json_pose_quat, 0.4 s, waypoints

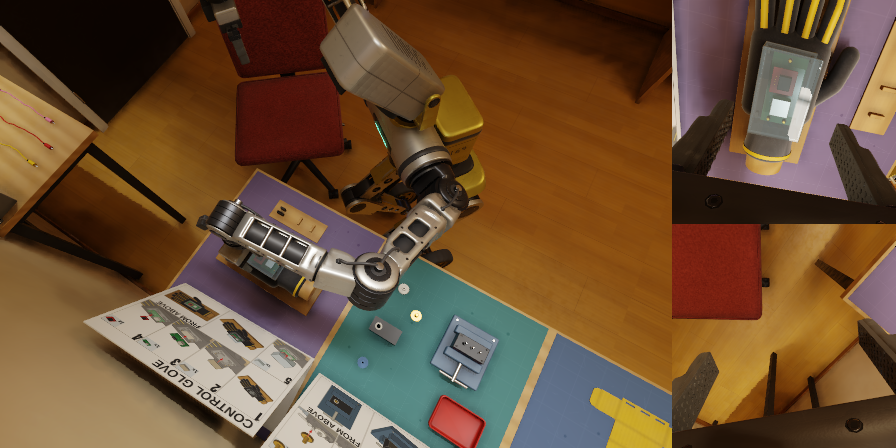R 372 -281 1130, 0 0 -100, 0 100 0, 110. L 494 175 947, 0 0 -100, -78 -63 0, 76. Base. Camera 336 496 1778, -5 -36 -93, -94 32 -8
{"right": {"position": [0.372, -0.281, 1.130], "rotation": [0.000, 0.000, 1.000, 0.000], "gripper": 0.110}, "left": {"position": [0.494, 0.175, 0.947], "rotation": [0.001, -0.903, 0.429, -0.002], "gripper": 0.076}, "base": [0.000, 0.000, 0.000]}

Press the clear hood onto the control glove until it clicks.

{"left": {"position": [0.476, 0.154, 0.997], "rotation": [0.001, -0.903, 0.429, -0.001]}}
